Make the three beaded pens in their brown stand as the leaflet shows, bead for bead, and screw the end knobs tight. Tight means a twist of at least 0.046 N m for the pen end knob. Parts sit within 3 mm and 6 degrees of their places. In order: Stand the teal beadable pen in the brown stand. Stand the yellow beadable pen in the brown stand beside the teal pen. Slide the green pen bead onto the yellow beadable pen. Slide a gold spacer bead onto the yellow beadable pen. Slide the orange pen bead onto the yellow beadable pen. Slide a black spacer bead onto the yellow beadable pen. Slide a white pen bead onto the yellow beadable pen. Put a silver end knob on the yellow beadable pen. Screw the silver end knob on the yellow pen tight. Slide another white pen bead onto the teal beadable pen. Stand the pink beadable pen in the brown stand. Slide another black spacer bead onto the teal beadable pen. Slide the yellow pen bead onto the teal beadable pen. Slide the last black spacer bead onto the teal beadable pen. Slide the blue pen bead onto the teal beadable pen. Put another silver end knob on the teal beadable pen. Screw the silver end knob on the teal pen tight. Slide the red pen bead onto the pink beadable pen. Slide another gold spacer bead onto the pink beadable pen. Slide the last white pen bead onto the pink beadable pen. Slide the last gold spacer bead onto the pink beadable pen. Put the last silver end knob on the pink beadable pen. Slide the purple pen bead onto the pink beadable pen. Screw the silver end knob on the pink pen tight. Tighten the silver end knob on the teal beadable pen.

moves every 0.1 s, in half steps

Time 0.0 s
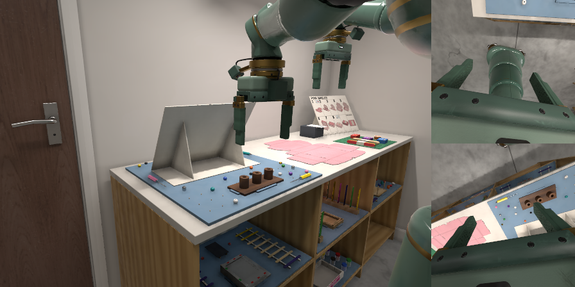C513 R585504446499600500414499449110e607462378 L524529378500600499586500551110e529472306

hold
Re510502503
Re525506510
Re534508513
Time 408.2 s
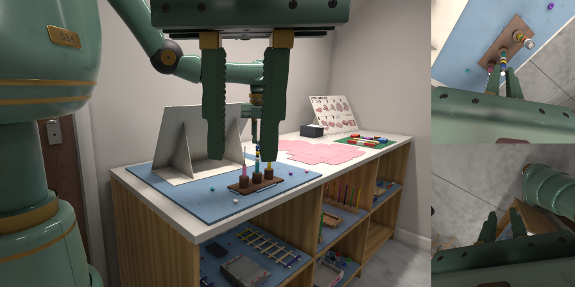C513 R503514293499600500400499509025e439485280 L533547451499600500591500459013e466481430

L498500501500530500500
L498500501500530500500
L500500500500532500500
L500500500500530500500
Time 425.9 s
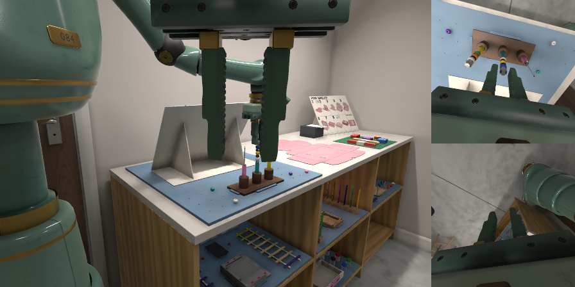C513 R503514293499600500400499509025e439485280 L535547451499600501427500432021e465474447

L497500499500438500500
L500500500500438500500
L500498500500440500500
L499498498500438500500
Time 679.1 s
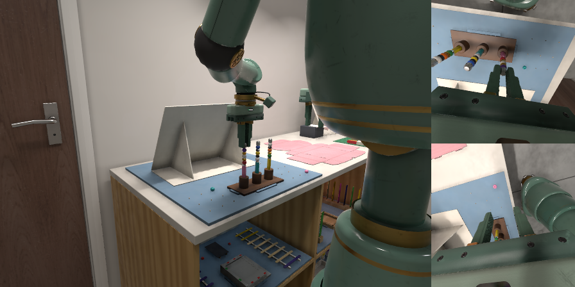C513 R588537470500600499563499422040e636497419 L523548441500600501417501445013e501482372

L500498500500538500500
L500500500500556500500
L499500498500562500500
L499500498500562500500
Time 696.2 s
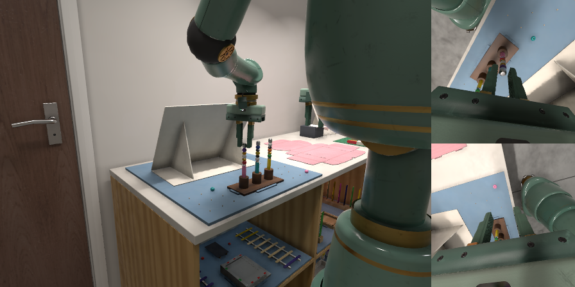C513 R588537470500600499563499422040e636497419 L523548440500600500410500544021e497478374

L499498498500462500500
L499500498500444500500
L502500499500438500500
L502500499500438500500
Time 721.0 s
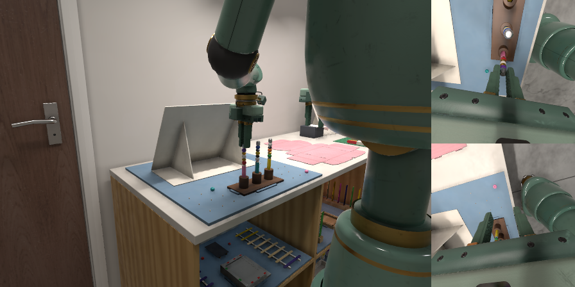C513 R588537470500600499563499422040e636497419 L521548441499600500552500415013e507486370

L499500498500532500500
L500498500500530500500
L500498500500530500500
L500500500500530500500
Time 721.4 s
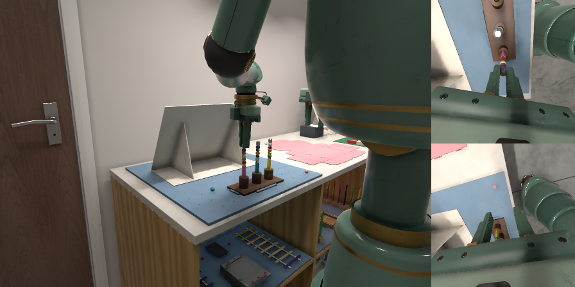C513 R588537470500600499563499422040e636497419 L522548442499600500531500405013e506485370

L502500499500530500500
L501500497498532501500
L499500498500532500500
L500498500500522500500
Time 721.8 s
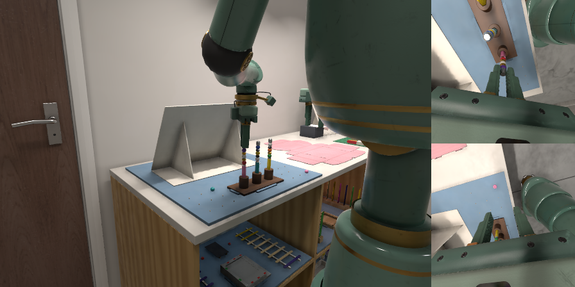C513 R588537470500600499563499422040e636497419 L522548441499600500509500400013e505484371

L500498500500510500500
hold
hold
L499500498500506500500
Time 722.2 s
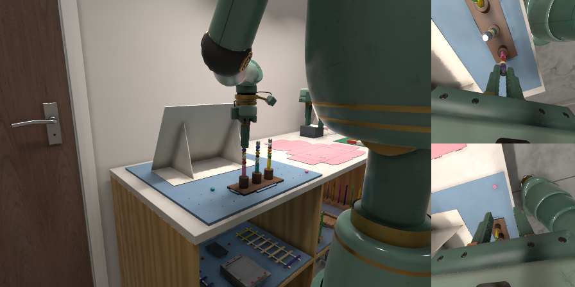C513 R588537470500600499563499422040e636497419 L522548442499600500506500400013e504484371

L499500498500532500500
L500500500500558500500
L500500500498572501500
L499500498498574501500
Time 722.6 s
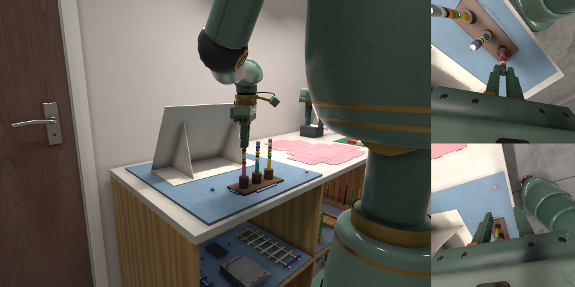C513 R588537470500600499563499422040e636497419 L523548441498600500463499407013e503483372

L499498498499574498500
L499498498499574498500
L500500500500574500500
L500500500500574500500
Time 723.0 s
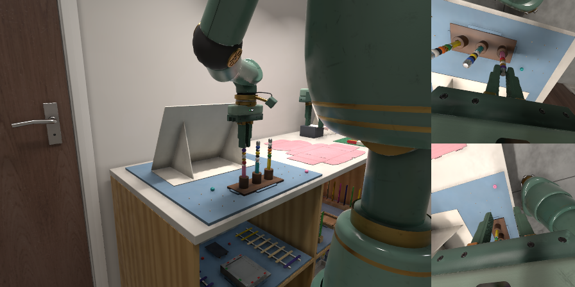C513 R588537470500600499563499422040e636497419 L523548441499600501419500441013e500481372

L499500498498574501500
L499498498498574501500
L500498500500574500500
L498500501499574498500
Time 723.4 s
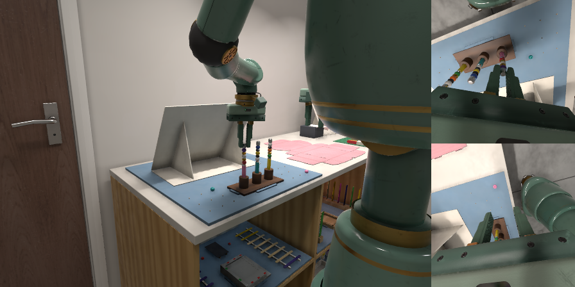C513 R588537470500600499563499422040e636497419 L523548440499600500400499492013e499480373

L499500498499576498500
L499500498500574500500
L500498500500568500500
L500498500498544501500
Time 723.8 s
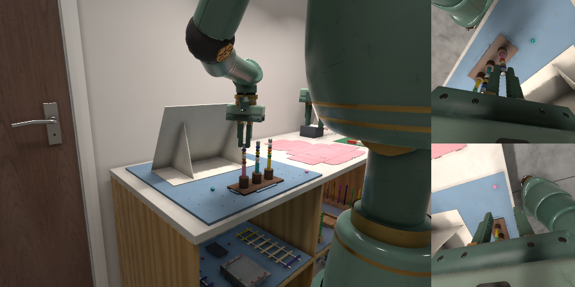C513 R588537470500600499563499422040e636497419 L523548439500600500409500542013e497478374

L500500500500516500500
hold
hold
L500500500500500500509
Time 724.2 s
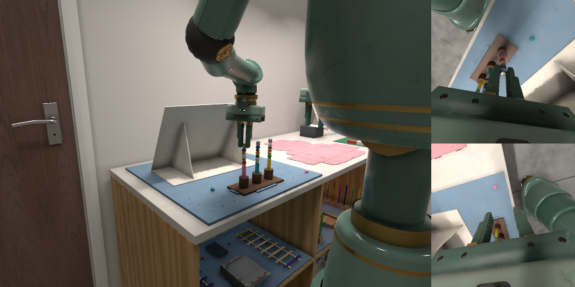C513 R588537470500600499563499422040e636497419 L523548439500600500411500545015e497478374

hold
hold
hold
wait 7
L499498498500486500500
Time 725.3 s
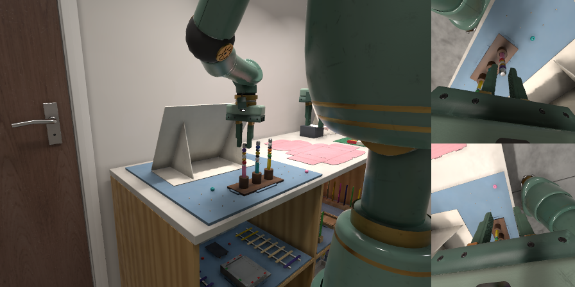C513 R588537470500600499563499422040e636497419 L523548440500600500410500544022e497478374

L499498498500462500500
L502500499500444500500
L502500499500438500500
L500500500501438502500
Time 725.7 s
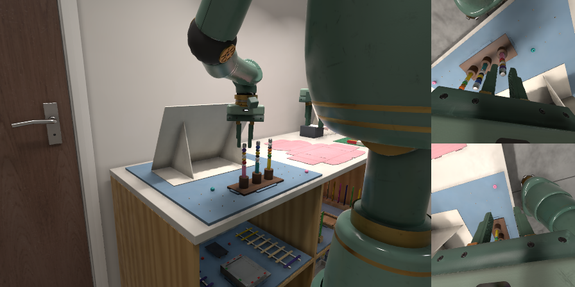C513 R588537470500600499563499422040e636497419 L523548440500600500400500505022e498479374

L500498500501438502500
L500498500500438500500
L500500500502438499500
L502500499503438501500
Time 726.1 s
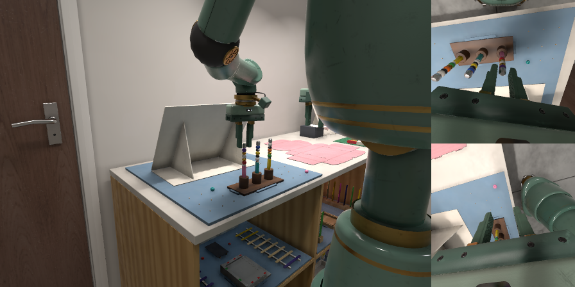C513 R588537470500600499563499422040e636497419 L523548441499600500409500459022e499480373

L502500499501438502500
L502498499500438500500
L499500498500438500500
L500500500500438500500
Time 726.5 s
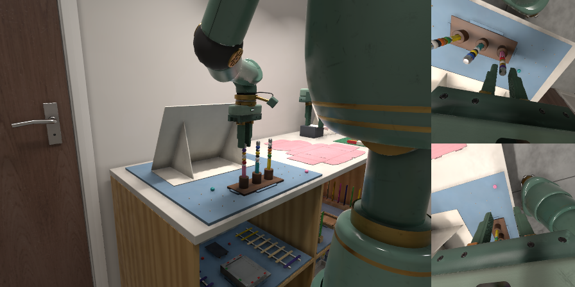C513 R588537470500600499563499422040e636497419 L523548441499600500437499423022e501481372

L500500500500438500500
L500498500501438502500
L502498499501438502500
L502500499500438500500
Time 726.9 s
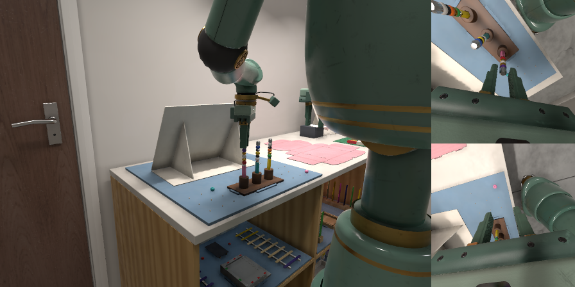C513 R588537470500600499563499422040e636497419 L523548442498600500478499402022e503483372

L502500499500438500500
L500498500501440502500
L499500498501438502500
L499500498502438499500
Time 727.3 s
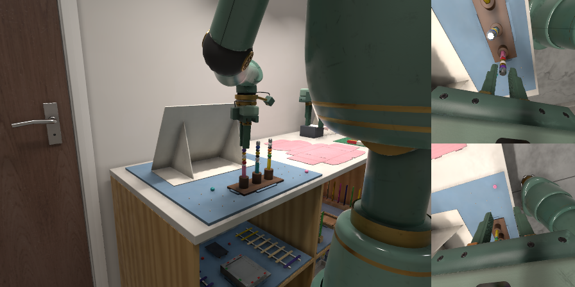C513 R588537470500600499563499422040e636497419 L522548442498600499524500403022e505484371

L499500498502438499500
L500498500500438500500
L502500499500438500500
L502500499500438500500
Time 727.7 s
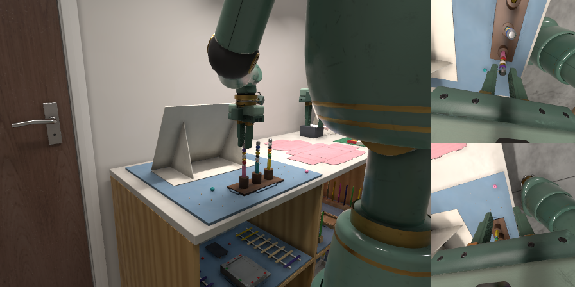C513 R588537470500600499563499422040e636497419 L521548441499600499565500424022e507486370

L500498500501438502500
L499500498501440502500
L500500500500452500500
L500498500500478500500
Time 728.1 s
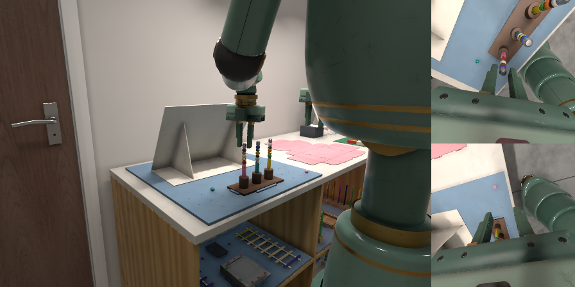C513 R588537470500600499563499422040e636497419 L521548441499600499589500455022e510487369

hold
L499500498500500500500
hold
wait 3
L500498500500500500497
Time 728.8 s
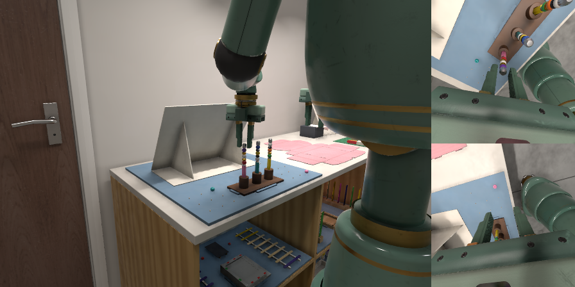C513 R588537470500600499563499422040e636497419 L521548441499600499589501455022e511487369

L500498500500500500497
L500500500500500500497
L500500500500500500497
L500500500500500500497
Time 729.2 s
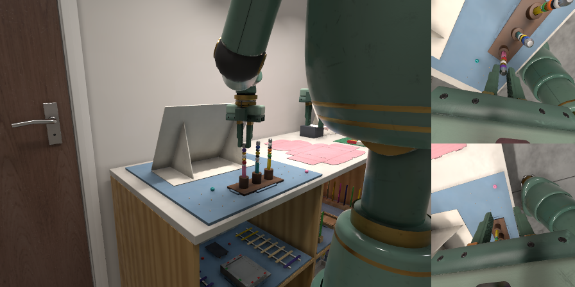C513 R588537470500600499563499422040e636497419 L521548441499600499589501455015e511487369

L500498500500500500497
L500498500500500500497
L500498500500500500497
hold
L499500498500500500497
L499500498500500500497
L502500499500500500497
L502500499500500500497
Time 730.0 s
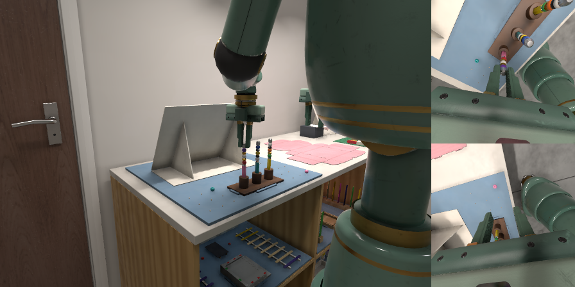C513 R588537470500600499563499422040e636497419 L521548441499600499589500455013e511487369

hold
L499498498500500500497
hold
hold
L500500500
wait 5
L500498500500518500500
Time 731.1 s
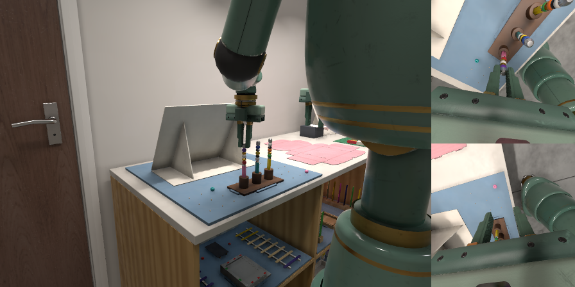C513 R588537470500600499563499422040e636497419 L521548441499600498589500455013e511487369

L500498500500550500500
L500500500500572500500
L500500500500580500500
L499500498500580500500
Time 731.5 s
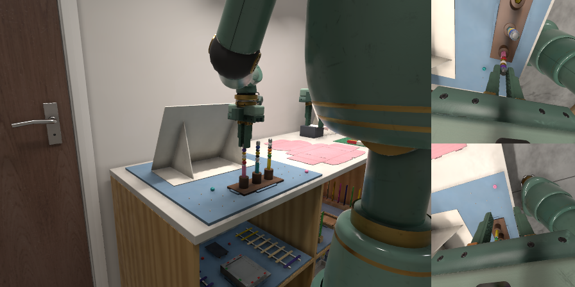C513 R588537470500600499563499422040e636497419 L521548442498600499560500420013e508486370

L499498498499580498500
L499498498499580498500
L502498499500580500500
L502500499500580500500
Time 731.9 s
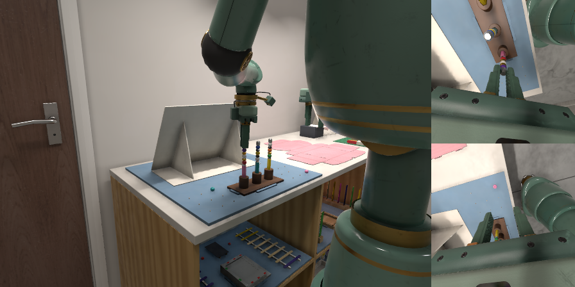C513 R588537470500600499563499422040e636497419 L522548442498600500504500400013e504484371

L499500498498580501500
L499500498498580501500
L500498500499580498500
L499498498499580498500
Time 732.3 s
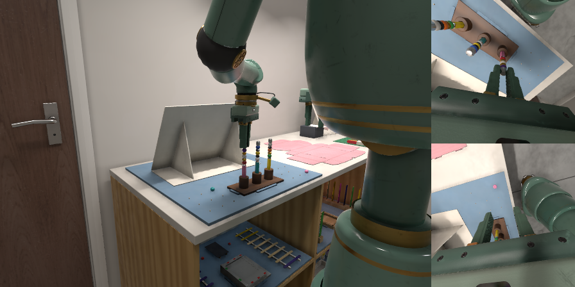C513 R588537470500600499563499422040e636497419 L523548441499600500447499415013e502482372

L499498498500580500500
L500498500500578500500
L500500500498580501500
L499500498498580501500
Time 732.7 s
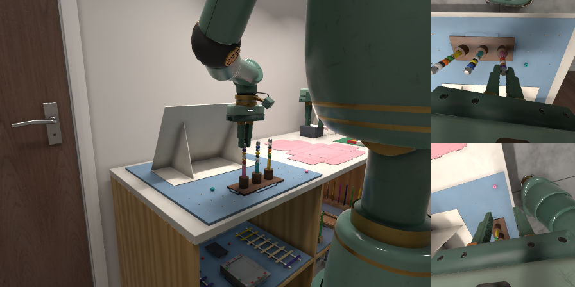C513 R588537470500600499563499422040e636497419 L523548441499600500408499460013e499480373

L499498498500578500500
L499498498499580498500
L499498498497580499500
L500500500498580501500
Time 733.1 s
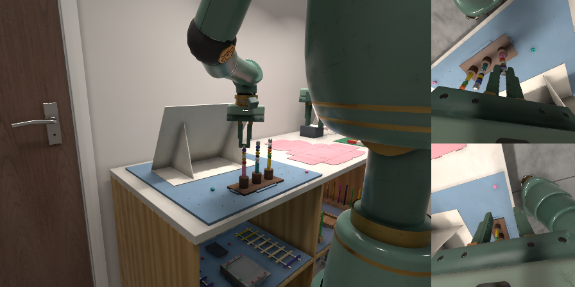C513 R588537470500600499563499422040e636497419 L523548440500600500402500518013e498478374

L500500500500562500500
L499500498500530500500
L499498498
hold
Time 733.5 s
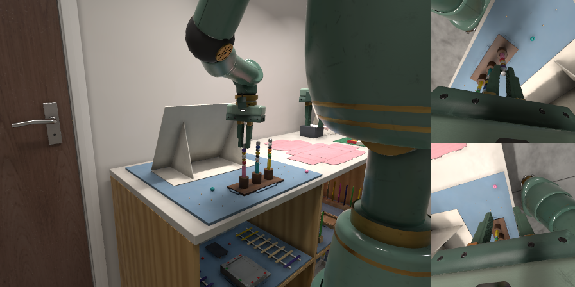C513 R588537470500600499563499422040e636497419 L523548439499600500411499545013e497478374

hold
L500500500500500500509
hold
hold
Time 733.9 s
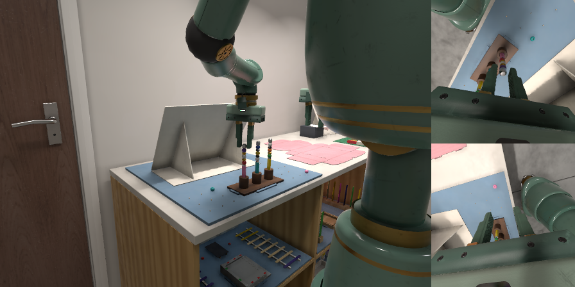C513 R588537470500600499563499422040e636497419 L523548439499600500411500545022e497478374

hold
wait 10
L499498498500486500500
L499498498500462500500
L502500499500444500500
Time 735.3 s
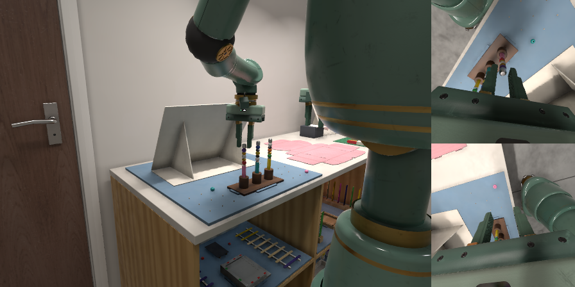C513 R588537470500600499563499422040e636497419 L523548439500600500406500533022e497478374

L502500499500438500500
L500500500501438502500
L500498500501438502500
L500500500500438500500
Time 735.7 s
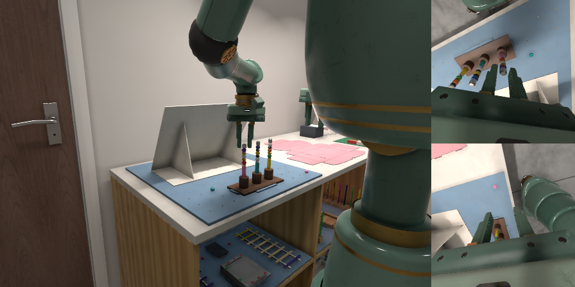C513 R588537470500600499563499422040e636497419 L523548440499600500401499487022e499479374

L500500500502440499500
L500500500501438502500
L500498500501438502500
L502498499500438500500
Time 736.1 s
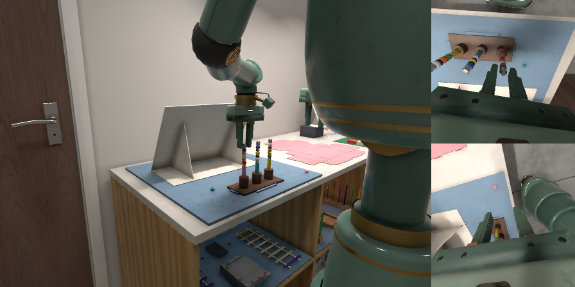C513 R588537470500600499563499422040e636497419 L523548441499600500417499444022e500480373

L501500497500438500500
L500500500500438500500
L500500500501438502500
L500498500501438502500
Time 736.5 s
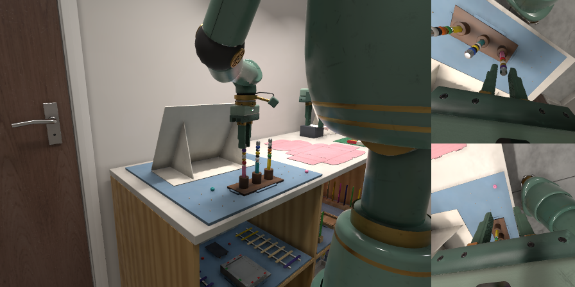C513 R588537470500600499563499422040e636497419 L523548441499600499451499413022e502482372

L502498499502438499500
L500500500502438499500
L499500498500440500500
L502498499500438500500
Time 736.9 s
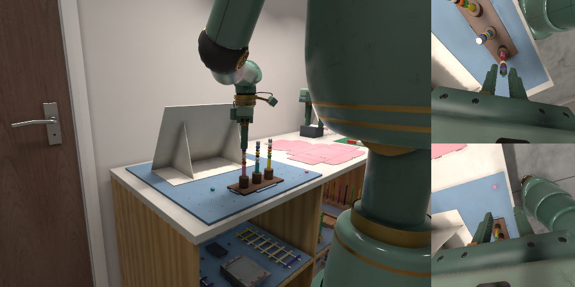C513 R588537470500600499563499422040e636497419 L522548441499600500495500400022e503483371

L502500499501438502500
L500500500501440502500
L500500500500438500500
L500498500500438500500
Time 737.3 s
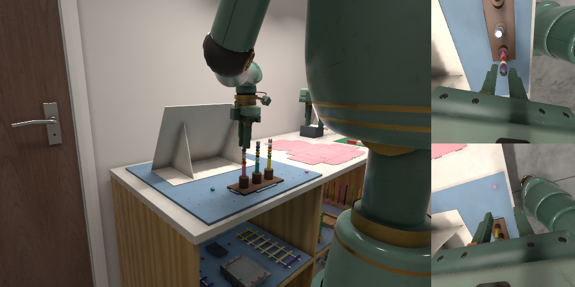C513 R588537470500600499563499422040e636497419 L522548442499600499541500409022e506485371

L501500497500438500500
L501500497501438502500
L500498500501440502500
L500500500500438500500
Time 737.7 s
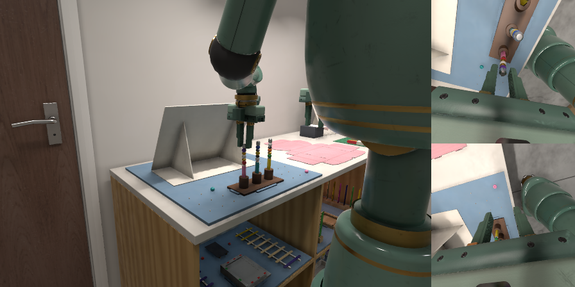C513 R588537470500600499563499422040e636497419 L521548441499600499577501436022e509486370

L500500500500452500500
L500498500500478500500
hold
hold
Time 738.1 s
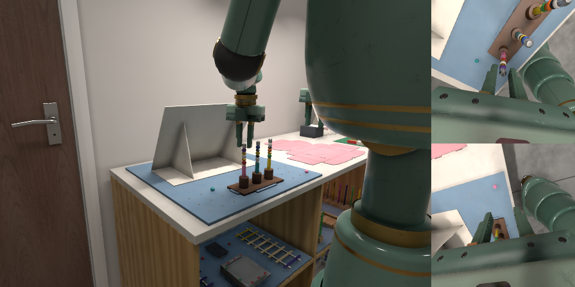C513 R588537470500600499563499422040e636497419 L521548441499600499589500455022e510487369

hold
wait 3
L499500498500500500497
L500500500500500500497
L502500499500500500497
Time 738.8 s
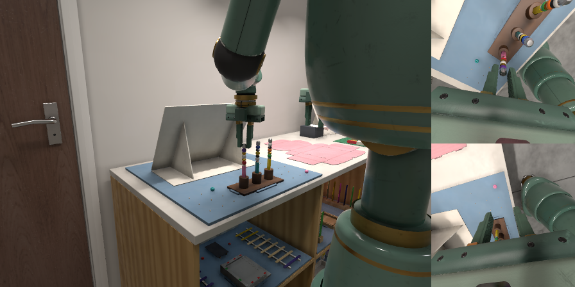C513 R588537470500600499563499422040e636497419 L521548441499600499589500454019e510487369

hold
L499500498500500500497
hold
L500500500500500500497
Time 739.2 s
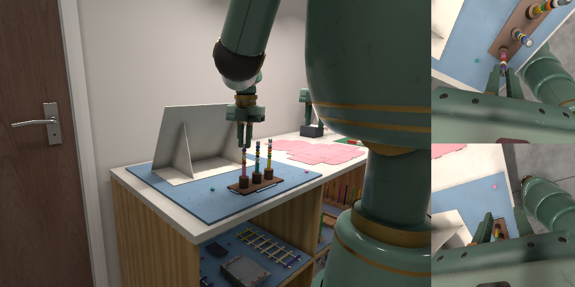C513 R588537470500600499563499422040e636497419 L521548441499600499589500454013e510487369

hold
L500498500500500500497
L499498498500500500497
L499500498500500500497
L502500499500500500497
hold
L500500500500500500497
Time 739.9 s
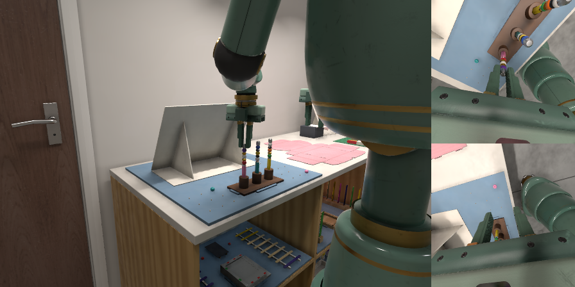C513 R588537470500600499563499422040e636497419 L521548441499600499589500454013e510487369

hold
hold
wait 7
L500500500500518500500
L500500500500548500500
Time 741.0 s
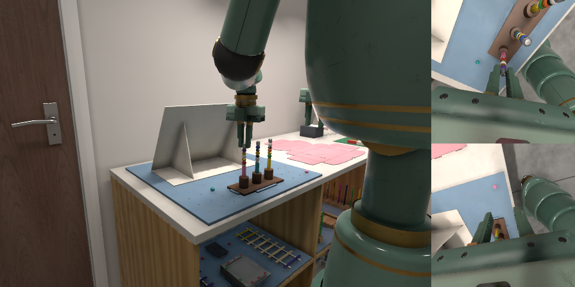C513 R588537470500600499563499422040e636497419 L521548441499600499584500446013e510487370

L499500498500572500500
L499500498500580500500
L502500499500580500500
L500498500499580498500
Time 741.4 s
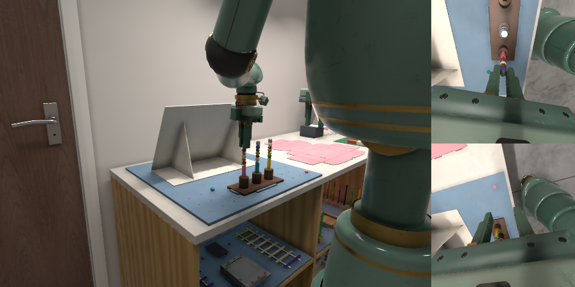C513 R588537470500600499563499422040e636497419 L522548441498600499547500412013e507485370

L499498498499582498500
L499500498500580500500
L499500498500580500500
L499500498498578501500
